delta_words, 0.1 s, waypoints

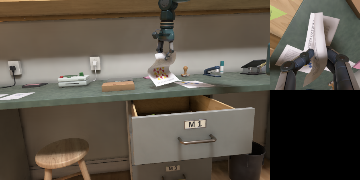R 140 1 803, -5 98 20, -71 -18 68, 0, tips 0 -8 122, 10 6 122, -10 6 122. Camera 336, -1 18 98, 100 5 0

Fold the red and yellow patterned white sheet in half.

R down 3 tipnear 1 cw 14 tipleft 3t500503499i500497499m500496499
